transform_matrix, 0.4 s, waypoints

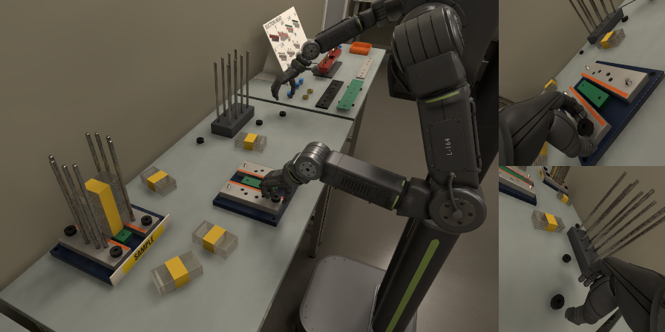R 497 -310 87, 0 0 -100, 78 63 0, 45, tips 13 11 105, 17 69 105, 3 69 105, -11 69 102, -23 71 91. L 320 229 57, 0 0 -100, -98 19 0, 37, tips 12 -14 104, 20 -63 106, 5 -64 105, -8 -34 55, -18 -33 50. Base. Camera 103 882 691, 33 -72 -61, -91 -42 1
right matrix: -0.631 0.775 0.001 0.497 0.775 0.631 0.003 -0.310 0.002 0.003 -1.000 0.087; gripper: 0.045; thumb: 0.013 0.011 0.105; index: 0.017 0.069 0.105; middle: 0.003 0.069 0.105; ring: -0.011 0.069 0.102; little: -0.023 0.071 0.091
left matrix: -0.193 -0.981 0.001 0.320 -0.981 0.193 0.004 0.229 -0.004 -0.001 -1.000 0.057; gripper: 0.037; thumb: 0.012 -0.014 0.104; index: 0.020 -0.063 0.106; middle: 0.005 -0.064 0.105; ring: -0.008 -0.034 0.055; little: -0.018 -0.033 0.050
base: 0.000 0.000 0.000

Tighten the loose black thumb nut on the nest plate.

right matrix: -0.631 0.775 0.002 0.496 0.775 0.631 0.002 -0.310 0.000 0.003 -1.000 0.088; thumb: 0.013 0.010 0.105; middle: 0.003 0.068 0.105; ring: -0.011 0.070 0.102
left matrix: -0.194 -0.981 0.004 0.320 -0.981 0.194 0.002 0.229 -0.003 -0.003 -1.000 0.057; gripper: 0.022; thumb: 0.013 -0.021 0.104; index: 0.020 -0.053 0.106; middle: 0.005 -0.055 0.105; little: -0.018 -0.033 0.049
